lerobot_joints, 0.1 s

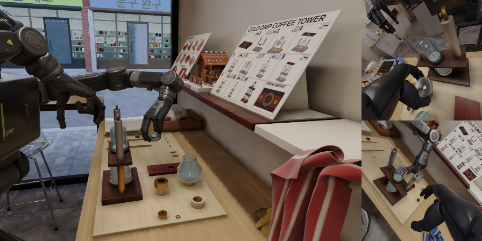R joints 143 56 -104 130 103 -65 42, 362 -131 1092, 0 0 -100, 82 57 0, 73, tips 15 3 124, 24 91 125, 6 91 125, -10 41 65, -22 39 59. L joints 105 23 -98 59 136 -90 -88, 535 100 973, 1 1 -100, 55 84 1, 51, tips 15 -14 124, 23 -80 125, 6 -80 125, -10 -42 56, -22 -42 51. Torso joints 235. Base. Camera 642 -770 1281, 0 96 -27, 100 1 2
{"right_j1.pos": 143.2, "right_j2.pos": 56.1, "right_j3.pos": -103.9, "right_j4.pos": 130.1, "right_j5.pos": 103.0, "right_j6.pos": -64.8, "right_j7.pos": 41.7, "right_grip.pos": 76, "right_thumb_x.pos": 15.1, "right_thumb_y.pos": 3.1, "right_thumb_z.pos": 124.4, "right_index_x.pos": 24.0, "right_index_y.pos": 90.7, "right_index_z.pos": 125.1, "right_middle_x.pos": 6.3, "right_middle_y.pos": 90.6, "right_middle_z.pos": 125.0, "right_ring_x.pos": -9.8, "right_ring_y.pos": 40.7, "right_ring_z.pos": 65.5, "right_little_x.pos": -21.6, "right_little_y.pos": 39.5, "right_little_z.pos": 59.2, "left_j1.pos": 105.1, "left_j2.pos": 23.4, "left_j3.pos": -98.0, "left_j4.pos": 58.6, "left_j5.pos": 136.3, "left_j6.pos": -90.0, "left_j7.pos": -88.3, "left_grip.pos": 53, "left_thumb_x.pos": 15.3, "left_thumb_y.pos": -13.8, "left_thumb_z.pos": 124.4, "left_index_x.pos": 23.5, "left_index_y.pos": -80.1, "left_index_z.pos": 125.3, "left_middle_x.pos": 6.3, "left_middle_y.pos": -80.2, "left_middle_z.pos": 125.3, "left_ring_x.pos": -9.9, "left_ring_y.pos": -42.3, "left_ring_z.pos": 56.2, "left_little_x.pos": -21.7, "left_little_y.pos": -41.6, "left_little_z.pos": 50.6, "t1.pos": 235.3, "forward.pos": 0.0, "left.pos": 0.0, "turn_left.pos": 0.0}

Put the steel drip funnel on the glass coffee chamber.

{"right_j1.pos": 143.2, "right_j2.pos": 56.1, "right_j3.pos": -103.8, "right_j4.pos": 130.1, "right_j5.pos": 103.1, "right_j6.pos": -64.8, "right_j7.pos": 41.6, "right_grip.pos": 76, "right_thumb_x.pos": 15.3, "right_thumb_y.pos": 2.9, "right_thumb_z.pos": 124.4, "right_index_x.pos": 24.0, "right_index_y.pos": 90.8, "right_index_z.pos": 125.4, "right_middle_x.pos": 6.2, "right_middle_y.pos": 90.4, "right_middle_z.pos": 125.4, "right_ring_x.pos": -9.8, "right_ring_y.pos": 40.7, "right_ring_z.pos": 65.2, "right_little_x.pos": -21.3, "right_little_y.pos": 39.4, "right_little_z.pos": 58.9, "left_j1.pos": 110.8, "left_j2.pos": 27.1, "left_j3.pos": -96.2, "left_j4.pos": 68.8, "left_j5.pos": 138.6, "left_j6.pos": -89.3, "left_j7.pos": -79.3, "left_grip.pos": 38, "left_thumb_x.pos": 16.2, "left_thumb_y.pos": -28.9, "left_thumb_z.pos": 122.3, "left_index_x.pos": 22.8, "left_index_y.pos": -71.8, "left_index_z.pos": 124.4, "left_middle_x.pos": 6.1, "left_middle_y.pos": -72.9, "left_middle_z.pos": 124.0, "left_ring_x.pos": -10.4, "left_ring_y.pos": -41.7, "left_ring_z.pos": 56.8, "left_little_x.pos": -21.3, "left_little_y.pos": -41.6, "left_little_z.pos": 50.5, "t1.pos": 235.0, "forward.pos": 0.0, "left.pos": -0.1, "turn_left.pos": 0.0}
